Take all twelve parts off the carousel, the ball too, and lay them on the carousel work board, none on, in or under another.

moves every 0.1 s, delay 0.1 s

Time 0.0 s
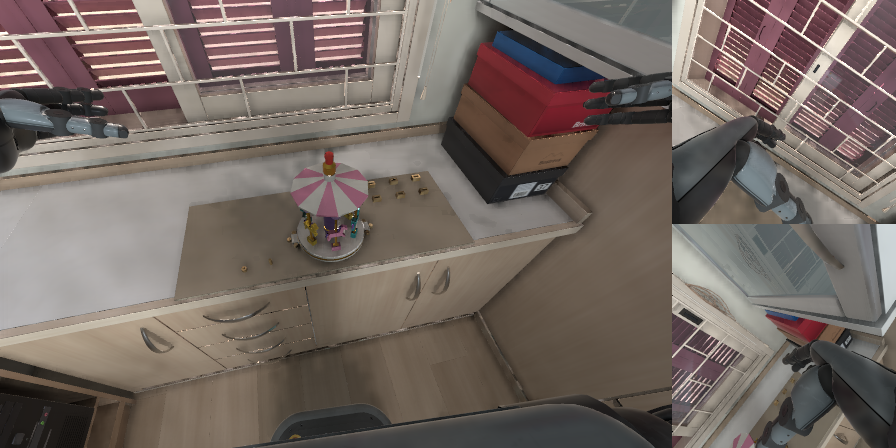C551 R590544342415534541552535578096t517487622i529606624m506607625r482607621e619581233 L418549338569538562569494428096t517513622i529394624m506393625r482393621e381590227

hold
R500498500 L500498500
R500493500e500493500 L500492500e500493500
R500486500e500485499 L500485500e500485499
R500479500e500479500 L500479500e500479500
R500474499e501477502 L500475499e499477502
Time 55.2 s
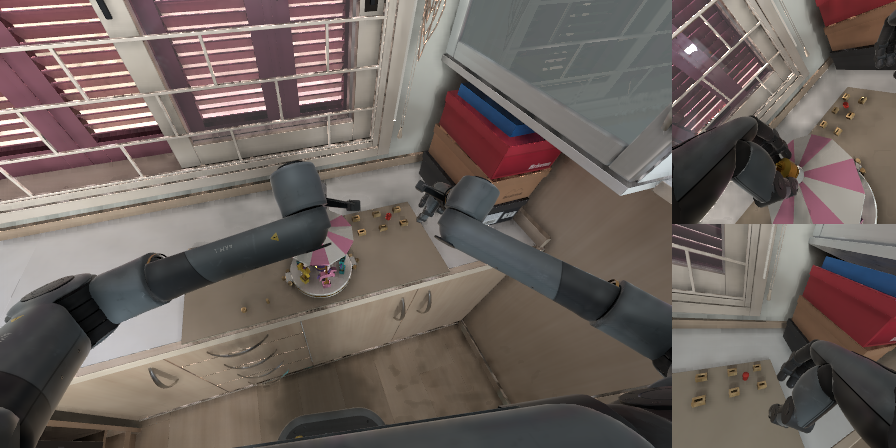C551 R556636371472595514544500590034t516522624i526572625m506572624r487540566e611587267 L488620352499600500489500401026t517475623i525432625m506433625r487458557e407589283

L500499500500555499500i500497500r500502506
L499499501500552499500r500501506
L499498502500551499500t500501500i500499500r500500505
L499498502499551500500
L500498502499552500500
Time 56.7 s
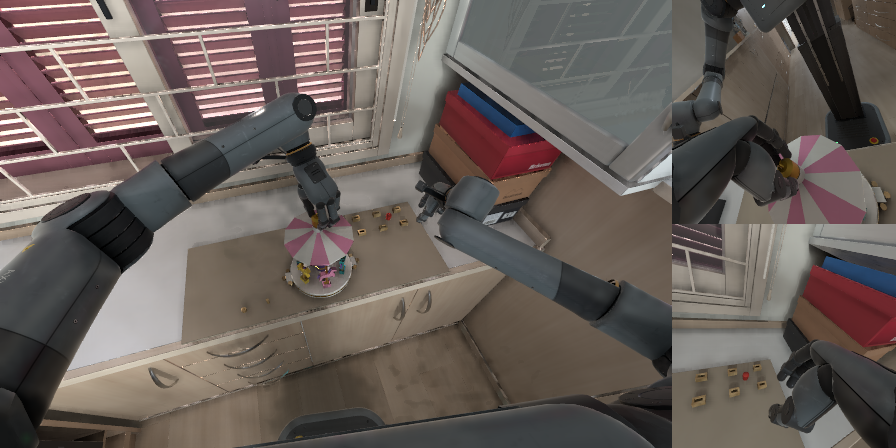C551 R556636371472595514544500590034t516522624i526572625m506572624r487540566e611588267 L488620352500600500432500573026t517474624i525432624m506433624r487460566e424568301

L499499498500447500500t501490498i500504500m500504499r500500497
L499499497500445499500t502490498i500505499m500503499r500500497
L500500497500445499500i499506499m500503500r500500497
L501500497500447500500t503491498i499507499r500500497e472513474
L502500498501447499500r500500497e483522476
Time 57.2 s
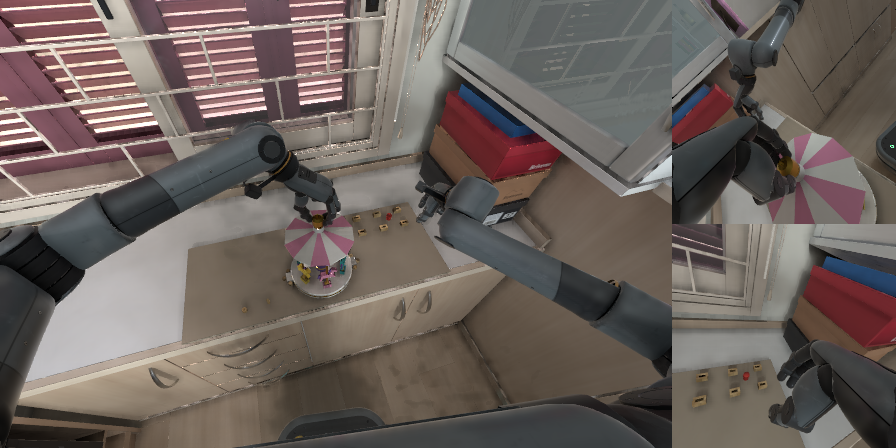C551 R556636371472595514544500590034t516522624i526572625m506572624r487540566e611588267 L487620352499600500400499491020t515470623i525433624m506436623r487460561e402573289

L502500498501447499500t504490498m500504499
L502500498501447499500m500503499r500499498
L503500498501446500500
L503500499501445500500
L504500500501445500500r500499499
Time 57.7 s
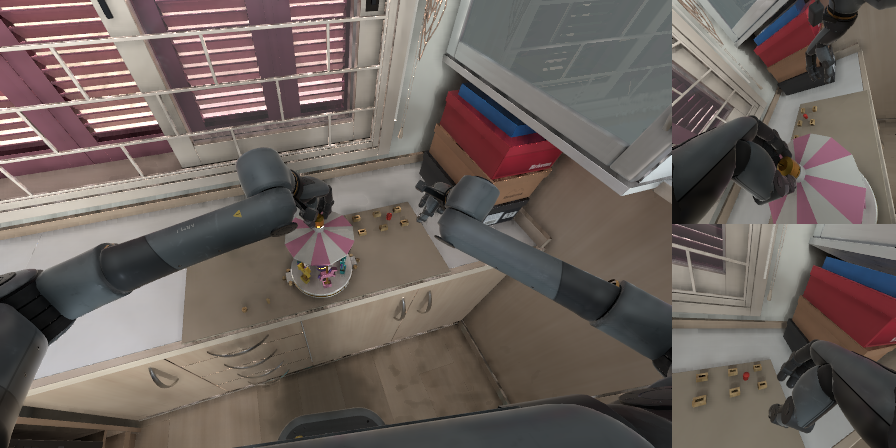C551 R556636371472595514544500590034t516522624i526572625m506572624r487540566e611587267 L488620352500600500463500407020t515471623i525434625m506437624r487459558e404587281

L503500500500444500500e542515516
L503500500500445501500r500499499
L503500500501462501500t502496499i500503499m500501499
Lt500501500i500499500m500499500r500501501
L501501500500514501500m500499500r500501501e487494499
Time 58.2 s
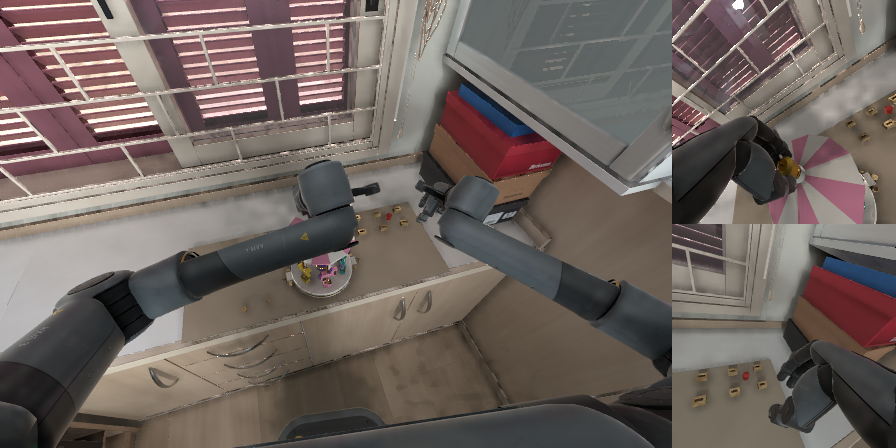C551 R556636371472595514544500590034t516522624i526572625m506572624r487540566e611587267 L488620352501600501545500411020t515471623i525433625m506436624r486458557e421593287

L500501500499539501500t500502500i500498500m500498500
L499500500500552500500t500502500i500498500m500499500
L499499499500555500500t500504500i500496500m500497500e457479487
L499499499500556500500t501507500i500495500m500494500r500501504
L499499500500556499500t501505500r500501505
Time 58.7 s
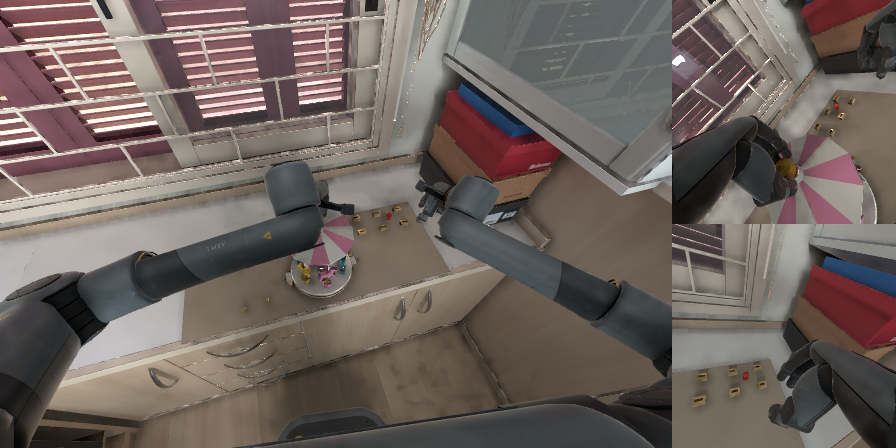C551 R556636371472595514544500590034t516522624i526572625m506572624r487540566e611587267 L488620352499600500469500405028t515475623i526430625m506432624r487459558e401584282

L498499501500554499500t501503500r500501506
L498499502499551499500r500500505
L499499502499550499500m500499501r500500504
L500499502500550499500
L501498501500552500500
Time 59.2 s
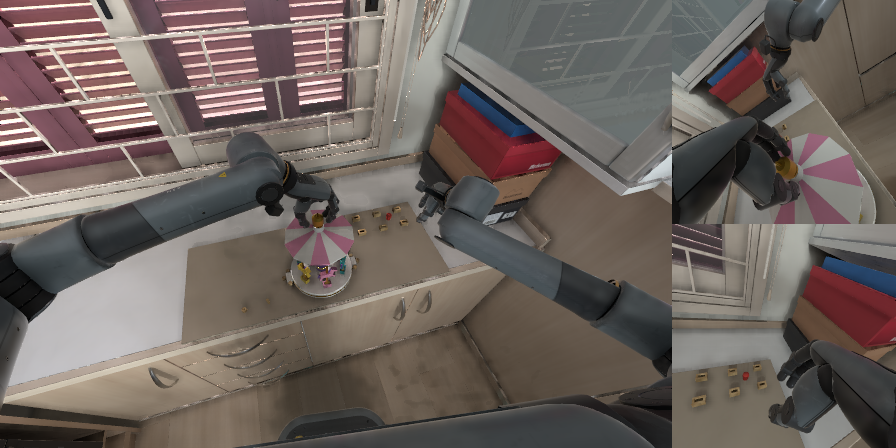C551 R556636371472595514544500590034t516522624i526572625m506572624r487540566e611587267 L487621352499600500407499464036t516480623i526427625m506427624r487460565e398573285

L501498501499554500500
L501499501499555500500t500496500i500504500m500504500
L501500500499555500500i500503499m500503499
L501499499499547500500t500499500i500502500m500502500
L501499499499525501500t500496500i500505500m500505500
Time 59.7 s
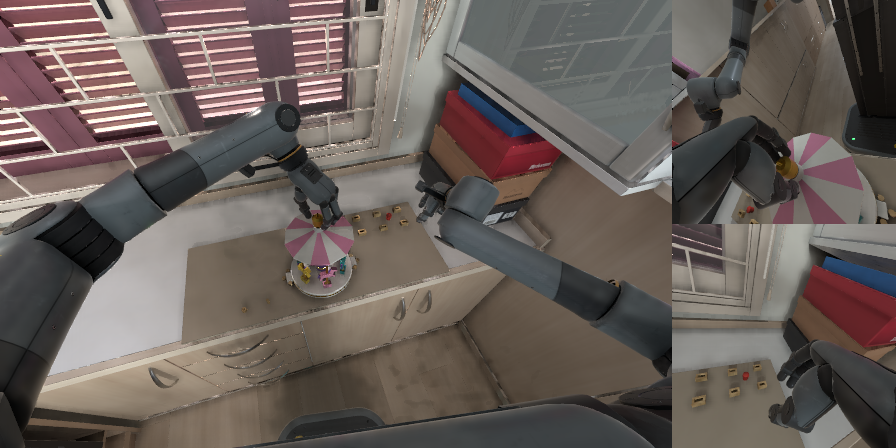C551 R556636371472595514544500590034t516522624i526572625m506572624r487540566e611587267 L487620352500600501420500560031t516477623i526429625m506429625r487460566e418569299

L500499499499507501500i500504500
L498500499500499501500t500496500i500505500m500505500
L499499500500489500500t500496500i500505500m500505500
L500500500500469500500t500496500i500499500
L500500500500452500500t501498499i500501499m500501499e454508479
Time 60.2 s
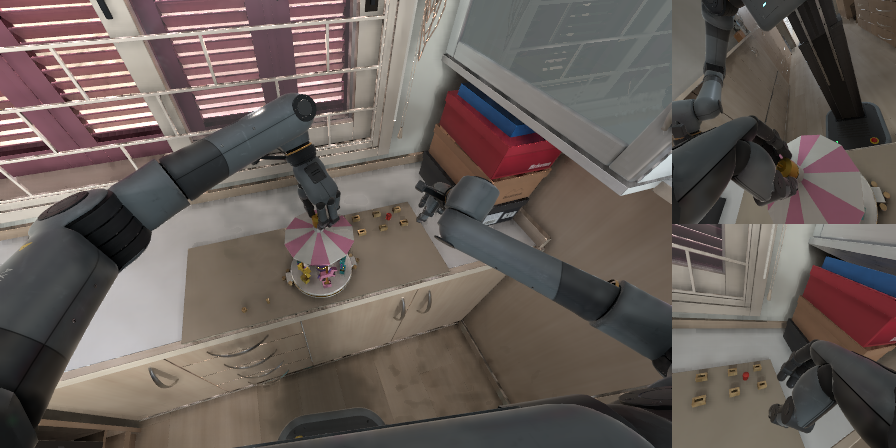C551 R556636371472595514544500590034t516522624i526572625m506572624r487540566e611587267 L487620352500600500430500571023t516473624i525434625m506435625r487460566e422568301

L499500499500446500500t501494498i500504498m500502498r500500498
L499500498500446499500t502490497i499507498m500504498r500500497
L499500498500448499500
L500500498500450499500t502490498r500500497e475508477
L501499498501450499500r500500497
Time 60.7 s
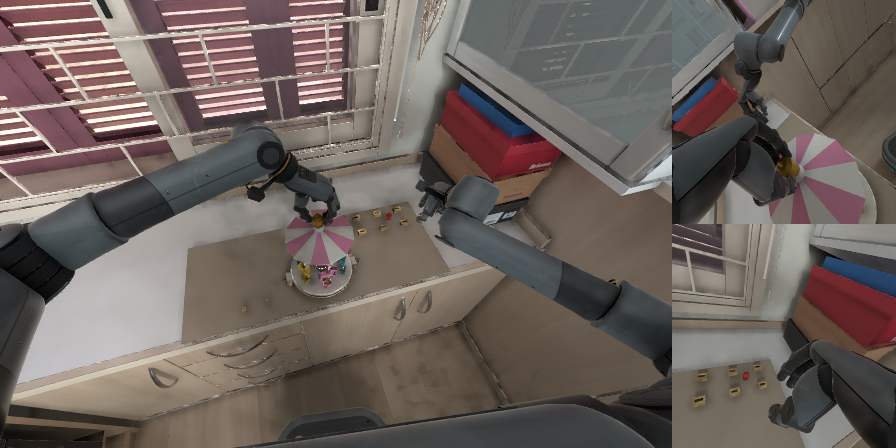C551 R556636371472595514544500590034t516522624i526572625m506572624r487540566e611587267 L487620352499600500401499483020t516471623i525434624m506436624r487460564e401571288

L501499498501450499500e495521485
L501499498501448500500r500500497
L502499498501446500500
L502500499501445500500
L502500499501445500500t503491498i499507499r500499498
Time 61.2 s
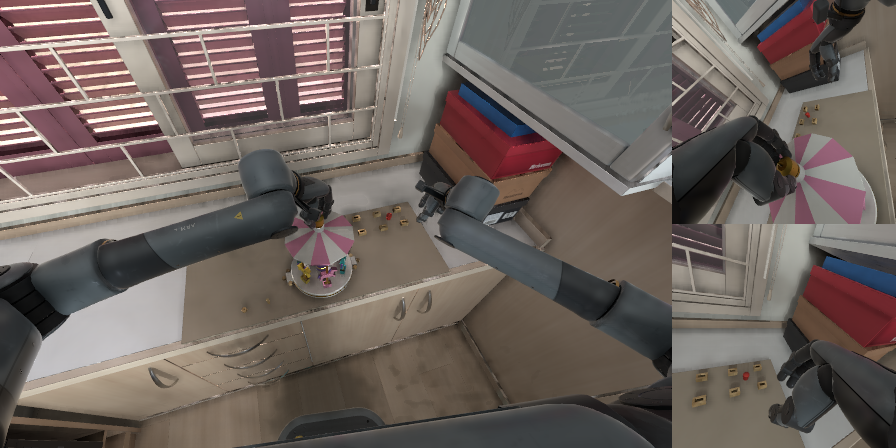C551 R556636371472595514544500590034t516522624i526572625m506572624r487540566e611587267 L487620352500600500458500409020t516471623i525434624m506436624r487460559e400582282

L502499500500445501500
L502498500500447501500e548514516
L502497500501465501500r500499499
L502495500
L501495500500498501500
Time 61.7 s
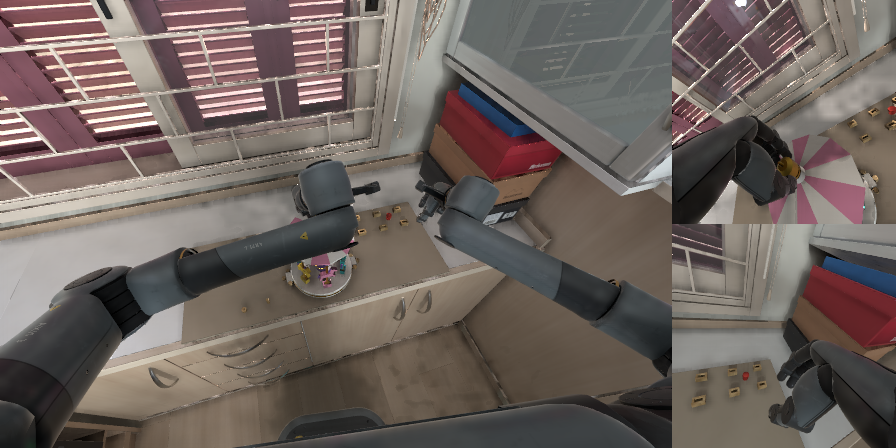C551 R556636371472595514544500590034t516522624i526572625m506572624r487540566e611587267 L487620352500600501547500411020t516472623i525434625m506437624r487458557e420591288

hold
hold
hold
L500500499t502492498i500506498m500502499
L500502499500505500500t501497499i500502499m500501499
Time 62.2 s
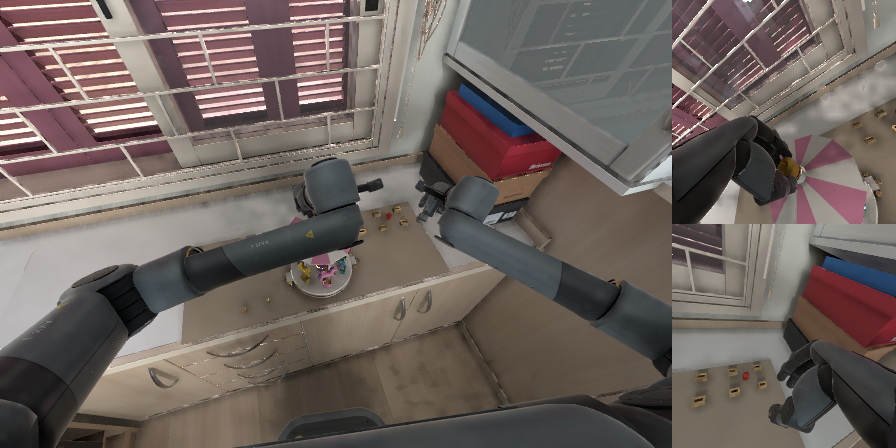C551 R556636371472595514544500590034t516522624i526572625m506572624r487540566e611587267 L488619352500600500547500412020t516472623i525434625m506437624r487458557e420591288

L500502499500525500500t500501500i500499500m500499500
L500502499500544500500t500501500i500499500e459486489
L499502499499553500500t500502500i500498500m500498500
L499501500499555500500t500502500i500498500m500498500
L499500499499555499500t500505500i500495500m500494500r500500501
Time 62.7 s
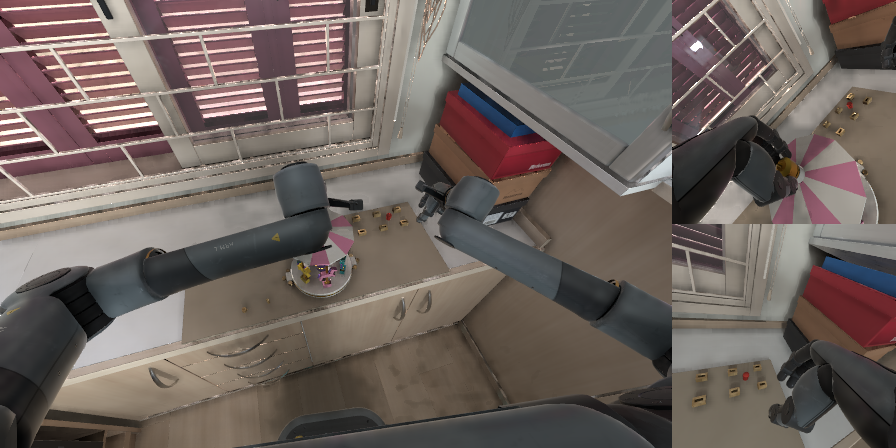C551 R556636371472595514544500590034t516522624i526572625m506572624r487540566e611588267 L488620352499600500483500401024t516474623i525432625m506435624r487458557e403584283

L500499499500555499500t500505500i500495500m500491500r500501505
L499499500500553499500m500493500r500502506
L498500501499551499500m500497500r500502506
L499500501499550499500r500501505
L500499501499550500500m500501500
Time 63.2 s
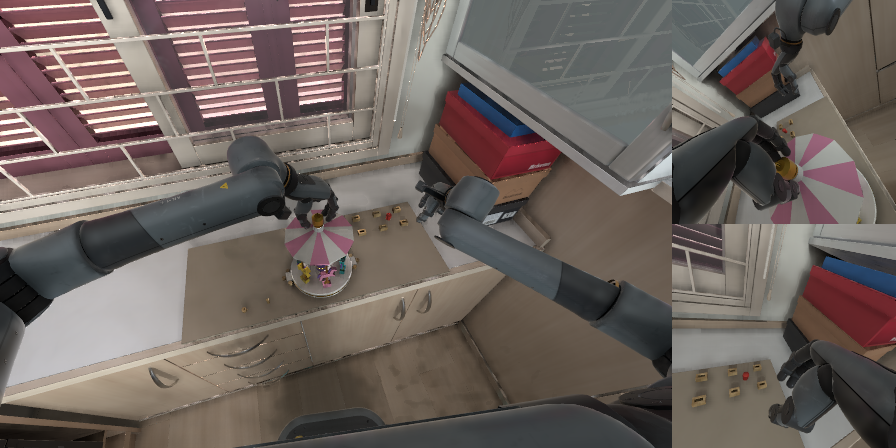C551 R556636371472595514544500590034t516522624i526572625m506572624r487540566e611588267 L487620352499600501408499461036t516479623i526427625m506426624r487460564e398571286

L501498501499551500500
L501499500498554500500i500501500r500500501
L501500499498555500500
L501500499499555500500t501496500i500503500m500502500
L501499499499541500500t500498500i500503500
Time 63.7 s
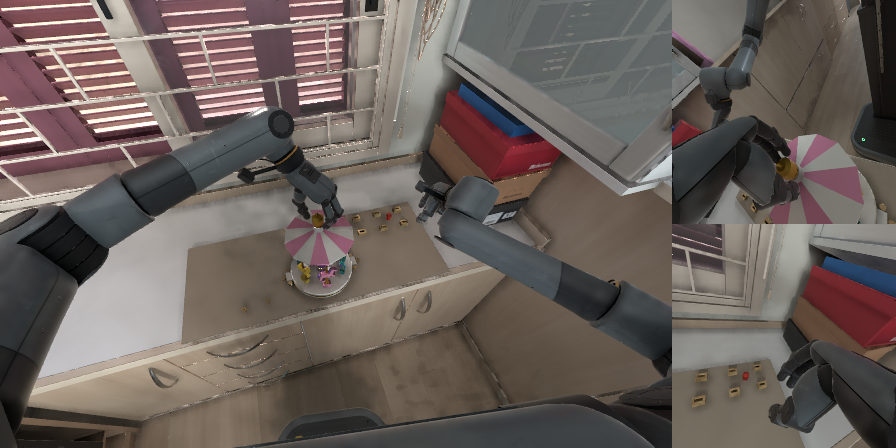C551 R556636371472595514544500590034t516522624i526572625m506572624r487540566e611588267 L487620352500600501417500556035t516479623i526427625m506427624r487460566e419568299

L501499498499518501500t500493500i499506500m500508500
L499500498499503501500t500491500i499506500m500510500
L498500500499498501500t500497500i499506500m500505500
L499500500500484501500t501503500i499506500m500505500
L500500500500462501500t501498499i500502499m500501499e463505485
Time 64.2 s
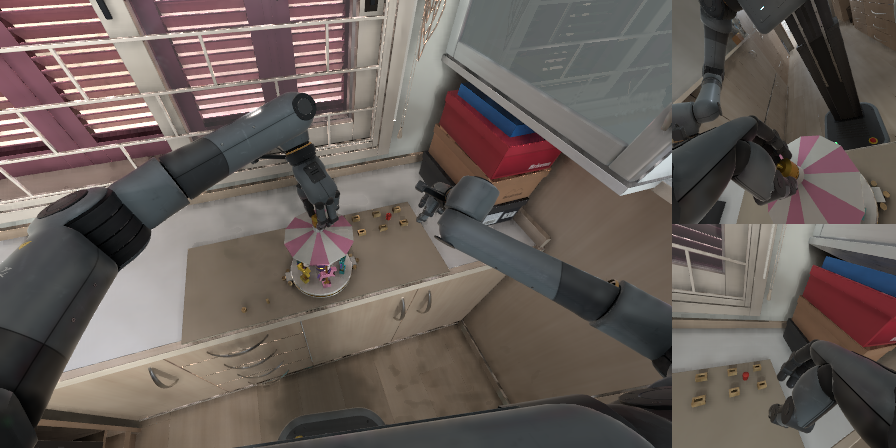C551 R556636371472595514544500590034t516522624i526572625m506572624r487540566e611588267 L487620352500600500434500575022t516473624i525434625m506435625r487460566e424567301

L499500500500448500500t501491498i500503498m500502498r500499498
L498500499500445499500t501486497i500504498m500503498r500500497
L498500499501446499500t501489498
L499500499501448499500i499507499m500505499r500500497
L501500498500449499500r500500497e476508478
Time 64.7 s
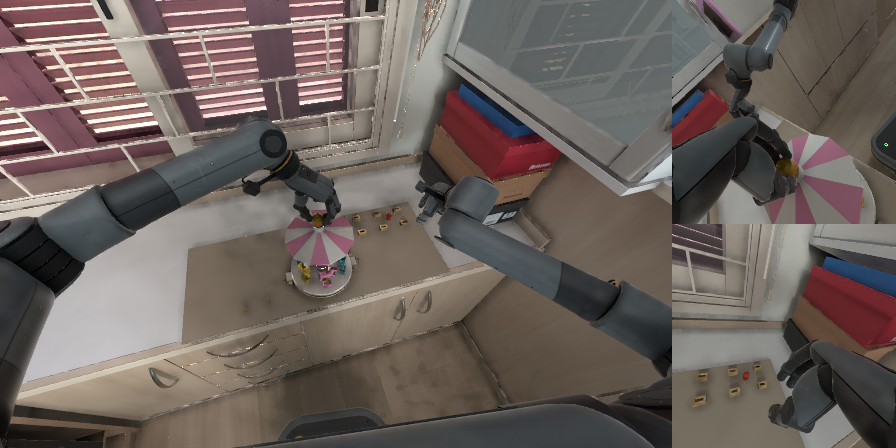C551 R556636371472595514544500590034t516522624i526572625m506572624r487540566e611588267 L487620352499600500401499488020t516471623i525434625m506435624r487460564e400570288

L501500498500451499500r500500497
L501500498501451499500r500500497
L501500498501449500500
L501500499501447500500r500499497
L501500499501445500500
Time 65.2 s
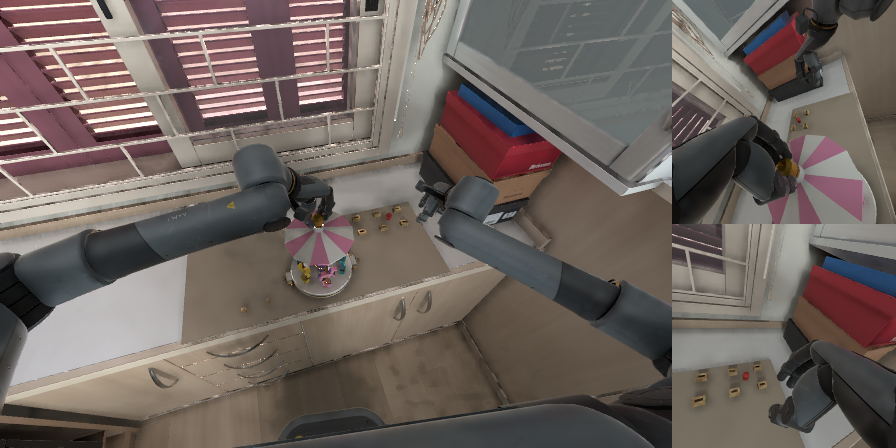C551 R556636371472595514544500590034t516522624i526572625m506572624r487540566e611587267 L488620352500600500443500418020t516471623i525434625m506436624r487460559e398577283

L501500499500445500500
L501500500500444500500r500499499
L501498499501449501500
L501496499501469502500
L501495499
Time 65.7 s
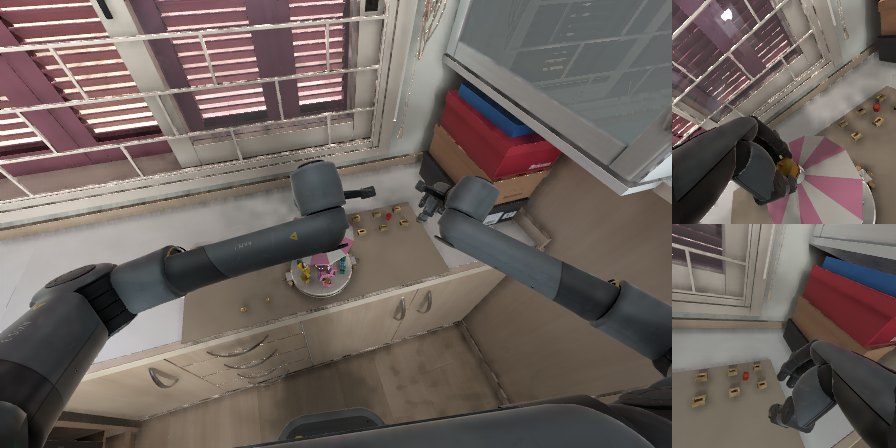C551 R556636371472595514544500590034t516522624i526572625m506572624r487540566e611587267 L488620352501600500539500408020t516471623i525435625m506436624r487458557e417590288

L500496499
L500498499500500500500t501492498m500504498r500499499
Lt501495499i500505499m500503499
Li500505498
Lm500502499
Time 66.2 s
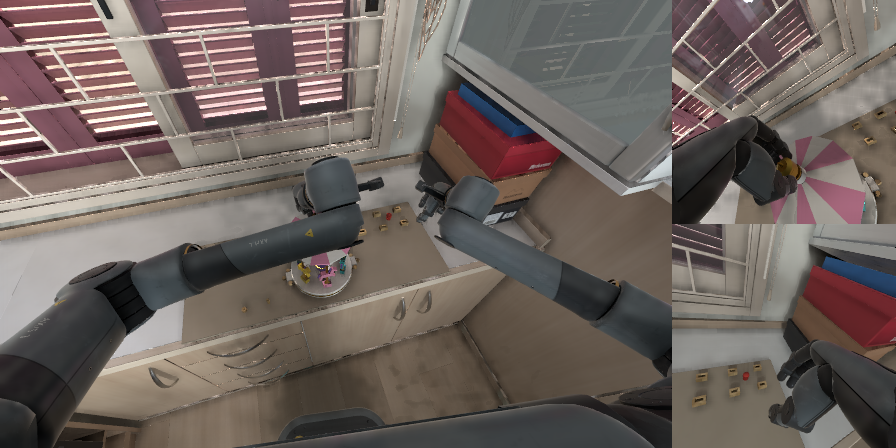C551 R556636371472595514544500590034t516522624i526572625m506572624r487540566e611587267 L488618352500600501547501412020t516472623i525435625m506436624r486457556e420590289

Rt500495501i500506501m500495497
Rt500484502i501517502m500483486 L499499500
Rt500473500i502527500m500473466
Rt501471497i503526497m500480463
Rm500490468
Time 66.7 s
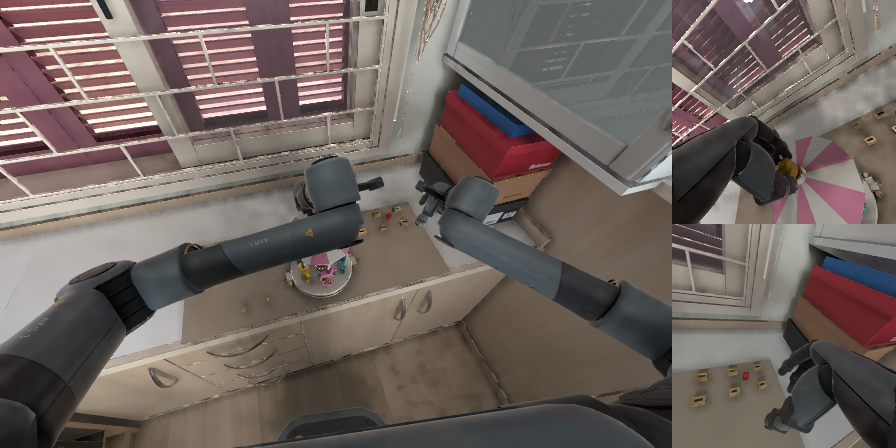C551 R556636371472595514544500590053t516502625i528594626m506549600r487540566e611587267 L488618352500600501547501412020t516472623i525435624m506436624r486457556e420590289

Rm500498486
Rt500496499m500498493
Ri500501500m500500496
hold
Rm500500498
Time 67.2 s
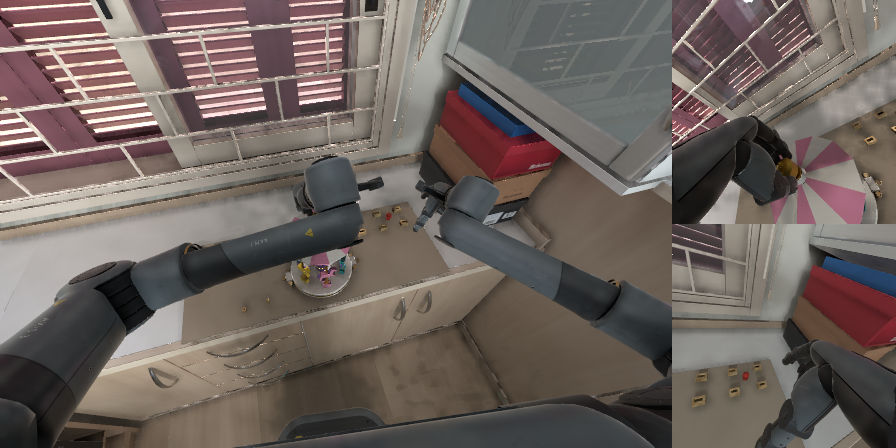C551 R556636371472595514544500590071t517487622i529605623m506544576r487540566e611587267 L488618352500600501547501412020t516472623i525435624m506436624r486457556e420590289

hold
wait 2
L500493500500501500500
L498486499e496493503
L492486494500501500500
R498499499t500502501i500498501 L484491487500502500500t500493498i500504499
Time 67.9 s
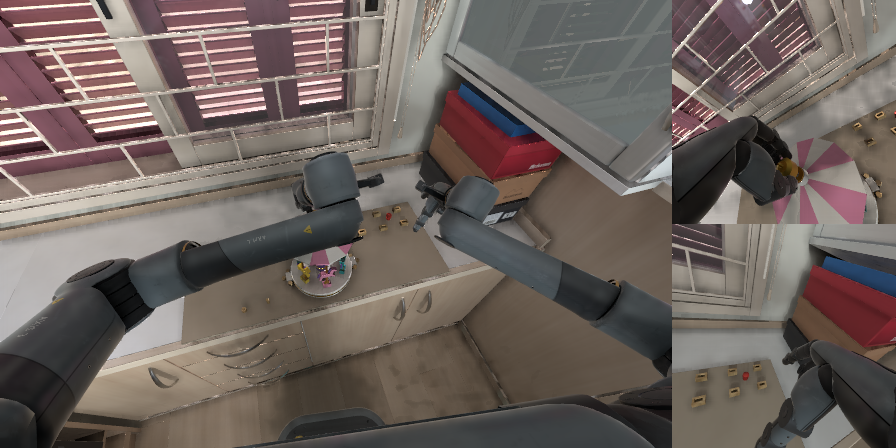C551 R556636371472595514544500590071t517487622i529605624m506544575r487540566e611587267 L487615351500600501546501411020t516472623i525435624m506436624r486457556e418588289

R493497498500498499500 L472495478
R486494496500497498500i499494502 L463497470500501500500t500491498i500505499
R478492494500495497500t500505501i500496501e497498509 L460500466499502500500t501491498m500503499
R472490493499494496500t500507501i500494500 L461505466499502500500t501490498i500506499m500504499
R468487492499492496500 L461514467e459498459
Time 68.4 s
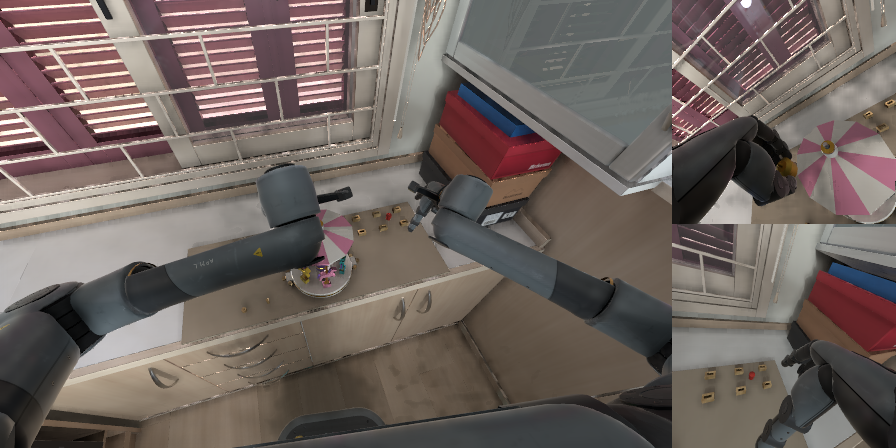C551 R549634369475596512539499592065t517490623i528600625m506544575r487540566e610587271 L470613337500600501543501410020t516472623i525435625m506436624r486457556e400591274

R464486491499491495500t500507501i500494500 L462523471500502500500
R462485491499491495500t500509500i499491497 L472535477
R462485490499491495500i499492498 L484544484499502501500
R463487490499491495500i499490491 L495550492499502501500t502493498m500503499
R464489490499491495500t500502495i500493490e485501521 L502552500t501494498i500505498m500502499e503510490
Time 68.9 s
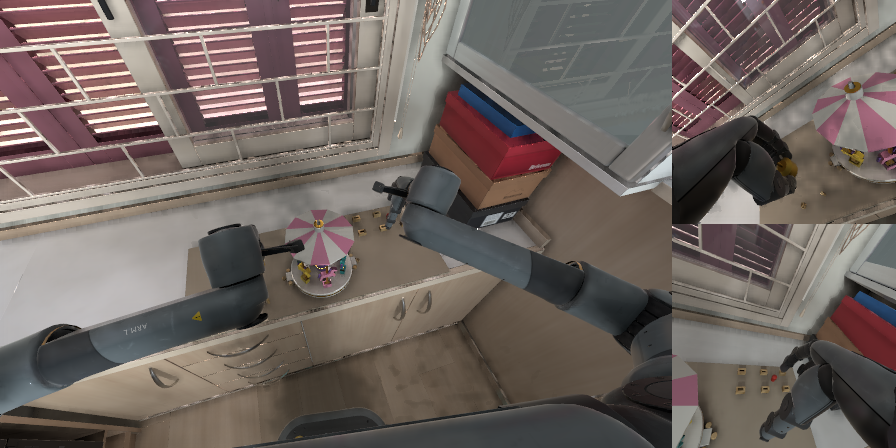C551 R532627365481598507525497597047t517503625i527588623m506544575r487540566e605589279 L456628325500600500540500408020t515471623i525435625m506436624r486457556e388591257

R463490490499491495500t500507490i500490487e483500522 L506552506500501500500m500503499e508512498
R463490490499491496500t500511485i499490492 L507550509500502500500t501492498e511513501
R462491490499491496500t500511487i499489496 L507550508500502499500t502491498i500505499e512514500
R460493489499491495500t500510492i500497499 L507551505501502499500t502490498i500506499m500504499e513514499
R460495490499491495500t500507498i500499500 L505545503e512513499
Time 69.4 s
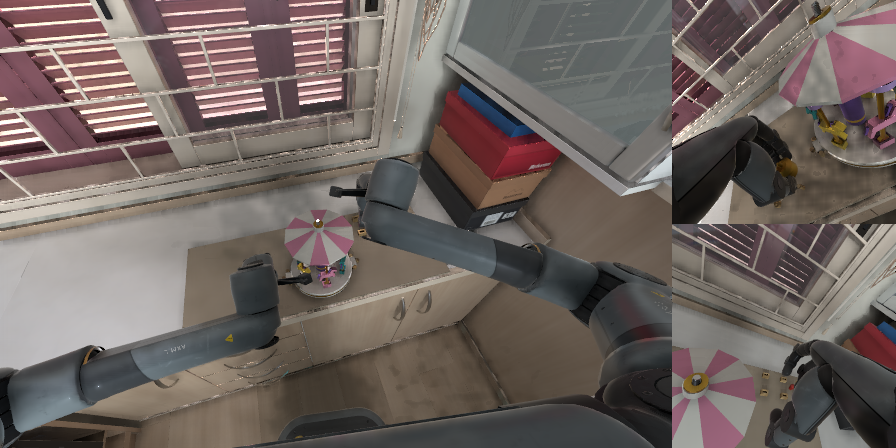C551 R509621358490599503506497600025t518516609i526571609m506544575r487540566e591590292 L459659328500600500537500407020t516472623i525435624m506436624r486457556e393599255

R461495492499491495500t500501499i500496499m500500499 L504538502500501500500t501491498e511511500
R465497492499492496500t499500500i500498500m500501500 L503528501e508508500
R471499492499493497500t500502500i500498500m500501500 L501517500t501493499i500505499m500503499
R477501492499494497500t500504500m500500501 L501509500501500499500t500498500i500502500m500501500
R485501494500496498500t500501500i500498500m500499500 L500503500t500501500i500499500m500499500
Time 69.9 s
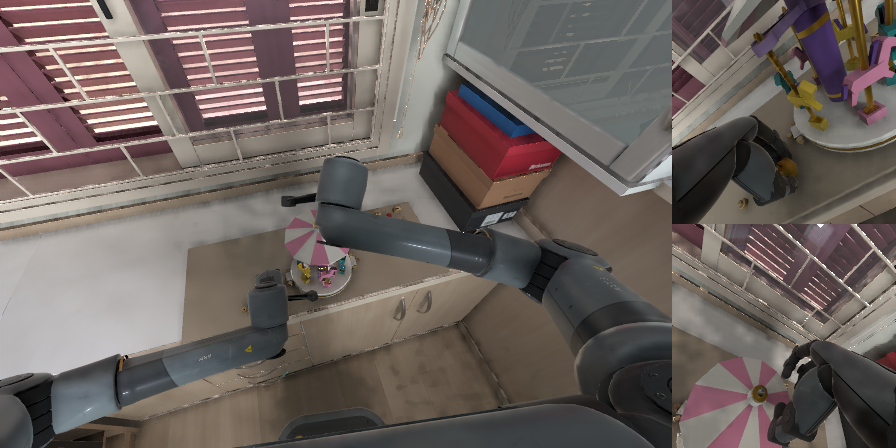C551 R491619353499600501491499600020t517521608i526569609m506544575r487540566e578590300 L460675328500600500536500407020t516472623i525435625m506436624r486457556e397603255

R492500497t500502499i500496499m500499498r500500499 L500501500i500498500m500498500
Rt500499500i500499500m500500499r500500501 Lt500501500i500498500m500498500
R500500500t500501500i500502500m500500501 Lt500502500i500497500m500497500
Rm500500501r500500501 Lt500506500i501493500m500493500r500501502
Lt501508500i501490500m500491500r500501505
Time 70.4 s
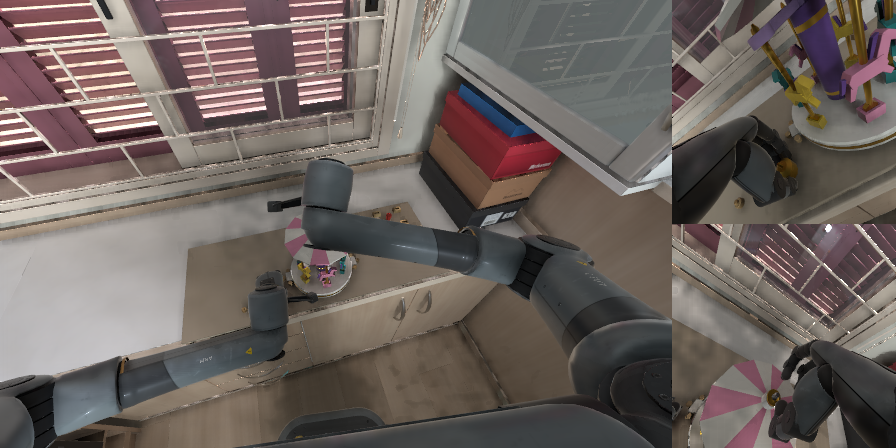C551 R488620352500600501488499599017t517522607i526567609m506544574r487540567e576590301 L460676329500600500536500407025t516474623i525432625m506434625r486457556e397603255

Lt501506500i501494500r500501505
Lr500501505
R500500500 Lm500499500r500501505
R500502500 L500498500r500501505
R500503500 L500497500t500502500i500499500m500498500
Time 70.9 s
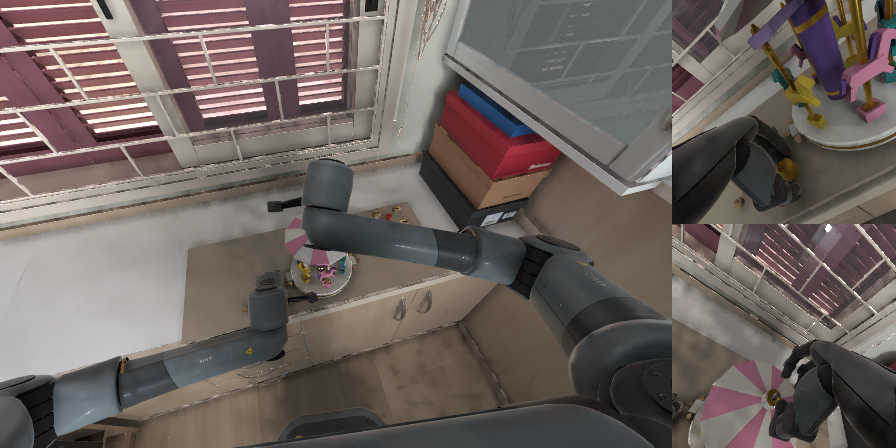C551 R488620352500600501488499599017t517523607i526569609m506544575r487540567e576590301 L460676329500600500536500407040t517481623i526424625m506425625r487459564e397603255

R501504500
R501505501
R501506501
R501505500 L501498500
R500505499 L501490499
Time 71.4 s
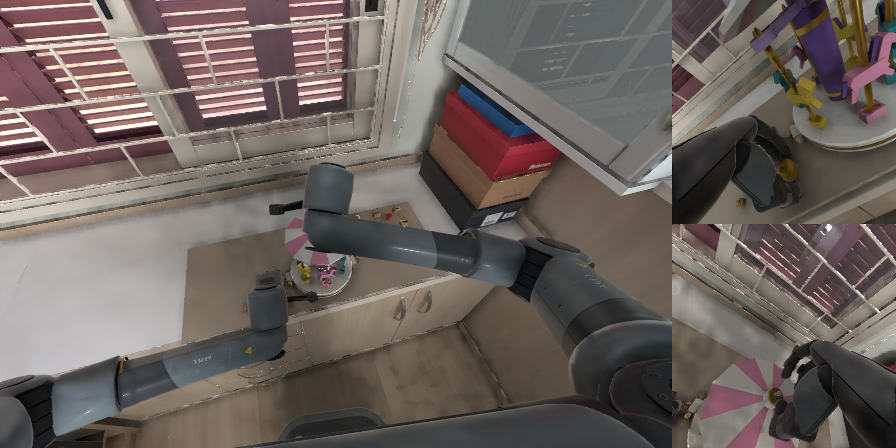C551 R488622353500600501488499599017t517523607i526569609m506544575r487540567e577591300 L460675329500600500536500407043t517483623i526424625m506423625r487459566e397603255

R500505499 L500481499
R500505499 L497474499502497497500
R500504500 L492470497504495494500e485490490
R500503500 L484471493504494492500e478485483
R500502500 L479474491504494492500e477483478
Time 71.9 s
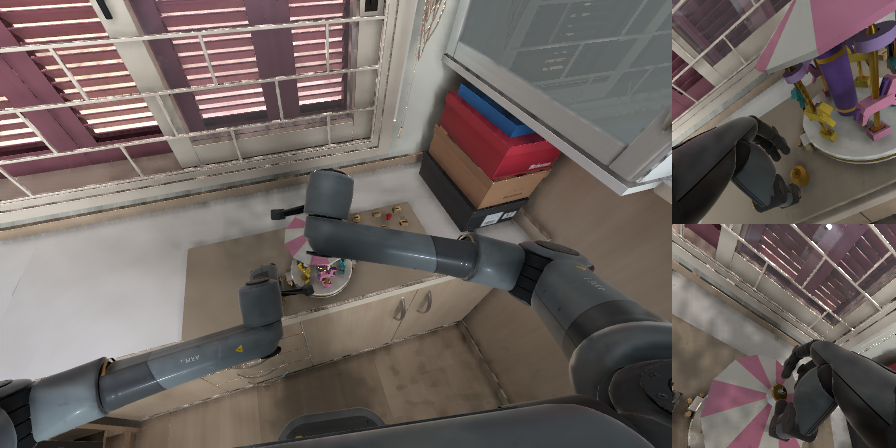C551 R488625353500600501488499599017t517523607i526569609m506544575r487540567e577592299 L458662328506600504540502408044t517483623i526423625m506423625r487459566e390598250

R500502500 L481480492504495493500e481484480
R500502500 L485487493503496495500
L492494496
hold
L501500501500500500500
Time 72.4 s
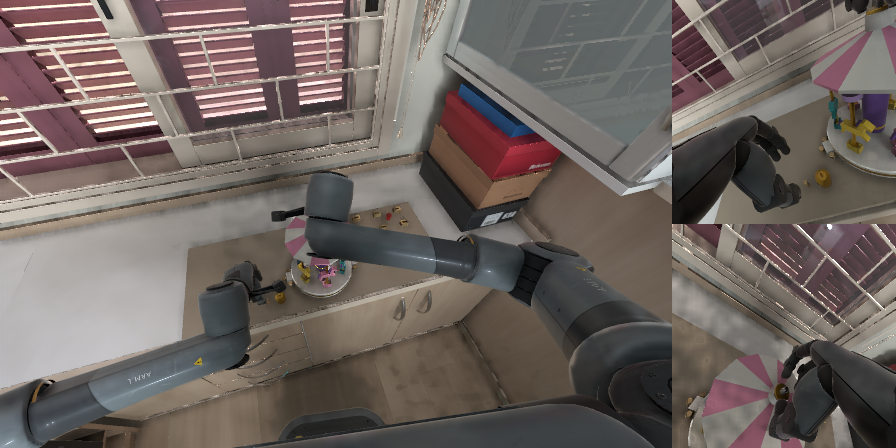C551 R488626353500600501488499599017t517523607i526569609m506544575r487540567e577592299 L451655324515598510547502412044t517483623i526423625m506423625r487459566e384592243

Rt500502500i500498500
Rt500505500i500495500 L500500500
hold
Ri500495500
Ri500495500
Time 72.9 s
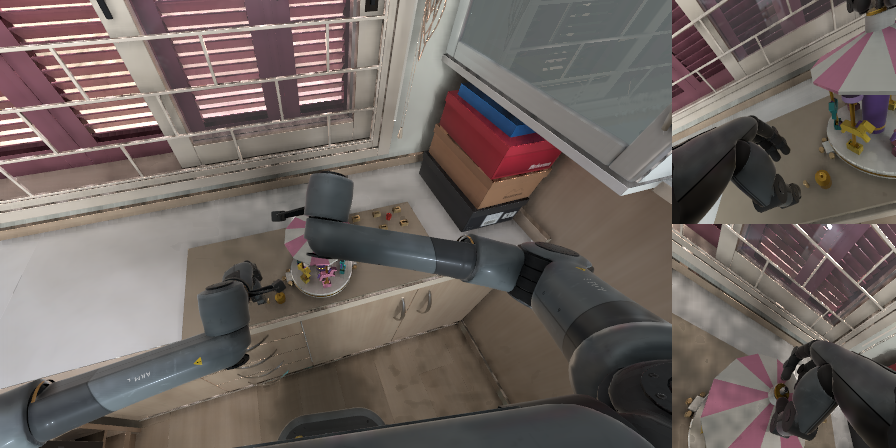C551 R488626353500600501488499599011t517527607i526565609m506544575r487540567e577592299 L451655325515598510547502412044t517483623i526423625m506423625r487459566e384593243

Rt500501500i500495500
Rt500502500i500495500
Rt500499500i500499500
Rt500502498i500498498m500500498r500500498
Rt500503498i500498498m500500497r500500497
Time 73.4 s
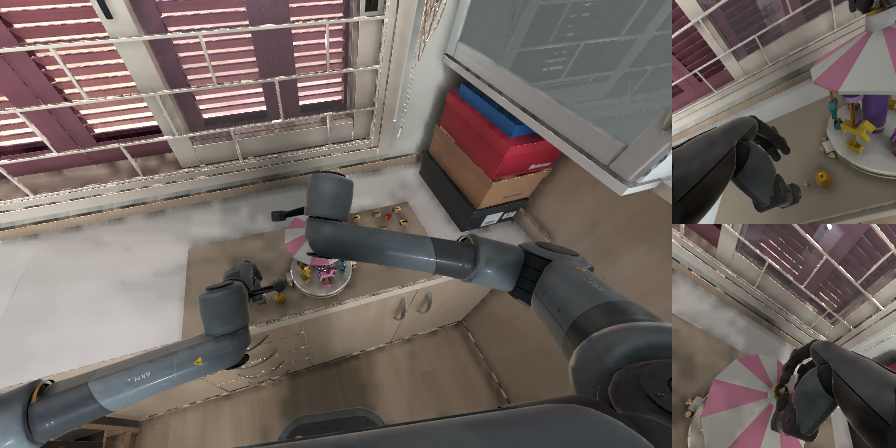C551 R488626353500600501488499599008t517527608i525561609m506544575r487540567e577592299 L451655325515598510547502412044t517483623i526423625m506423625r487459566e384593243

Rt501505498i500496498m500500497
R500496500t500504499m500500497r500500497
R500491500m500500497r500500497
R500486500m500500497r500500497
R501484500m500500497r500500497
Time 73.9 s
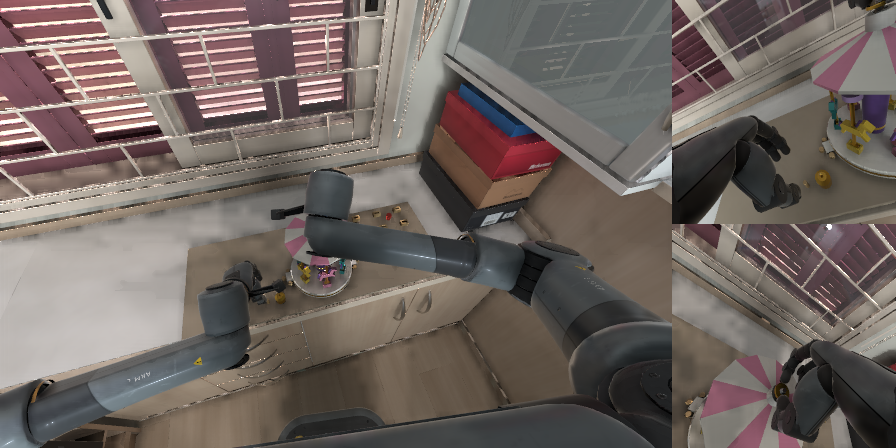C551 R488623353500600501488499599008t517528608i525561609m506544570r487540562e577591300 L451655325515598510547502412044t517483623i526423625m506423625r487459566e384593243

R501489500
Rm500500497r500501498
R500499500
hold
Rm500501499r500501499 Li500499500
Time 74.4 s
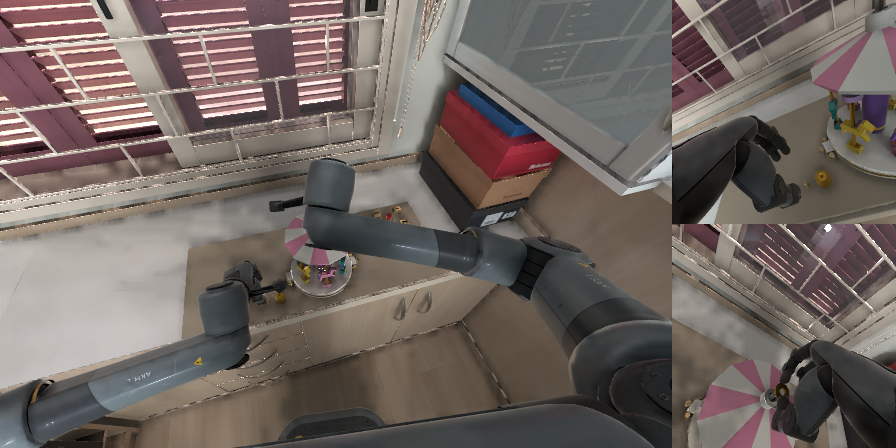C551 R488620353500600501488499599008t517528608i525561609m506544566r487541559e577590301 L451655325515598510547502412044t517483623i526423625m506423625r487459566e384593243

Lt500504501i500495501m500504498
Lt500512501i501486501m500520487
Lt500522500i502478500m500528472
Lt500525498i502478498m500527459
Lt500519497i501485497m500514465
